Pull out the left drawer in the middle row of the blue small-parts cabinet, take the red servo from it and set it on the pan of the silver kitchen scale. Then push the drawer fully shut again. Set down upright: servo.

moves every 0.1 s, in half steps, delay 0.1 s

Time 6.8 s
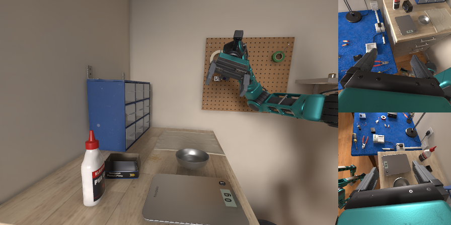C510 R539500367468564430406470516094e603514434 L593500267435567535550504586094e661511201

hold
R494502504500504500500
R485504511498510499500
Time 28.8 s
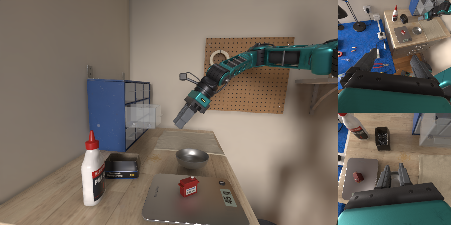C510 R505533387438578496488495599025e593465430 L593465267435567535551504586094e661476201

R488478605497524524500
R485480602495522524496
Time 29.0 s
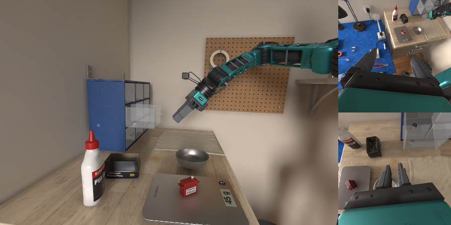C510 R503530399431572501498496600021e599463431 L593465267435567535551504586094e661476201

R479482599495522522500
R462488577498516516500
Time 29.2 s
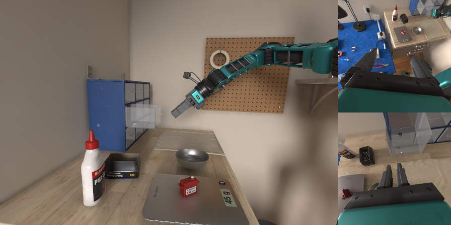C510 R502528410425565506506499600017e604462433 L593465267435567535551504586094e661476201

R438496546500508511500
R429502521500504504500
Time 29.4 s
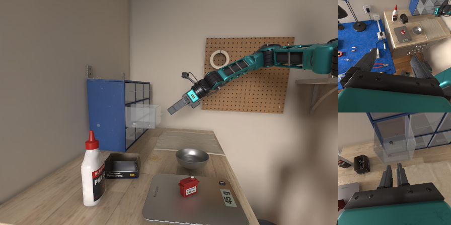C510 R496527418421561509512500599017e605464433 L593465267434567535550504586094e661476201

R433502510
R437500507
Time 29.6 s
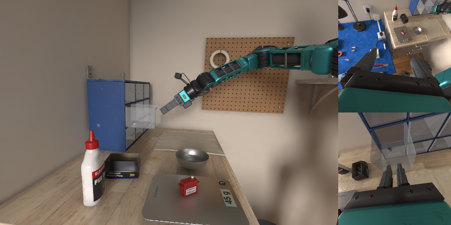C510 R488528420421560510513500599017e599466432 L593466267435567535550504586094e661476201

R431500506
R422500507
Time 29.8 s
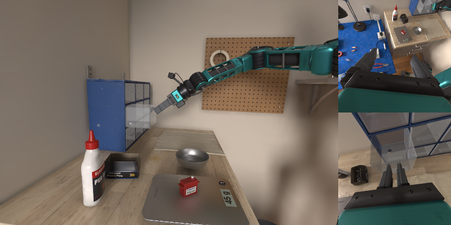C510 R481527421421560510513500599017e594467430 L593465267434567535550504586094e661476201

R419500508
R425500509
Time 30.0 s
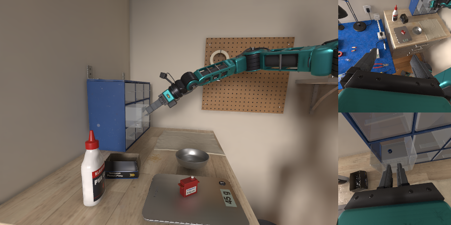C510 R472528422421560510513500599017e587470427 L593465267434567535550504586094e661476201

R434500508
R450500506
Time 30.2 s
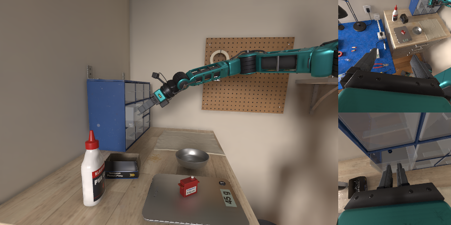C510 R464528423421560510513500599017e580474424 L593465267434567535550504586094e661476201

R469500502
R480500503
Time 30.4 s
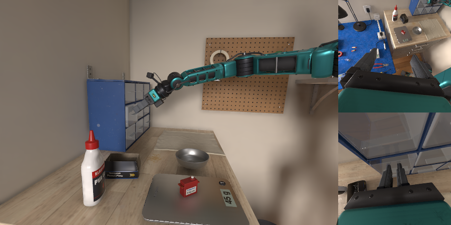C510 R459528423421561510513500599017e575477421 L593465267434567535550504586094e661476201

R484498502
R488498502
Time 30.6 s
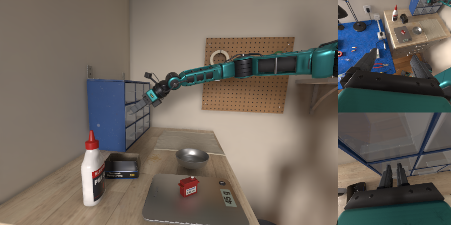C510 R457528423421560510513500599017e573478419 L593465267434567535550504586094e661476201

R494500500
hold
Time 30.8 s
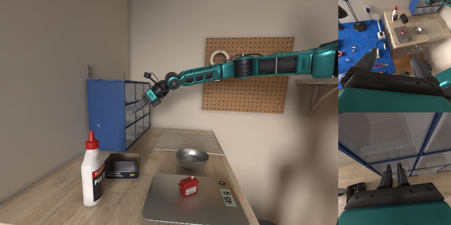C510 R457528424421561510513500599017e572479418 L593465267434567535550504586094e661476201

hold
hold
R505496498
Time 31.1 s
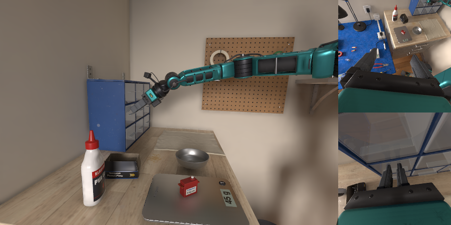C510 R457528424421561510513500599017e572479419 L593465267434567535550504586094e661476201

R520490497500500500505
R543482496
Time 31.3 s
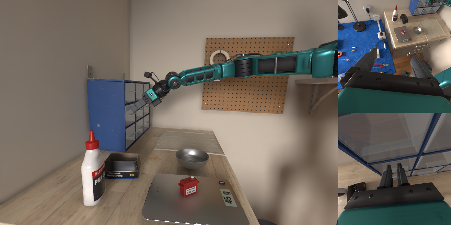C510 R458527423421560510513500599017e573478419 L592466267435567535550504586094e661476201

R559472494500500500529
R567462490
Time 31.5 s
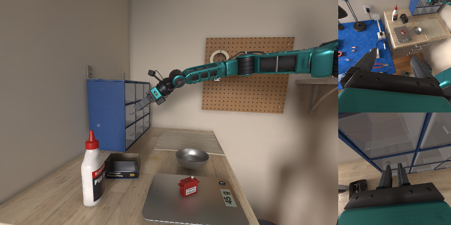C510 R464524423421561510513500599024e577475422 L593465267435567535551504586094e661476201

R568454491500500500535
R564454491e560472527
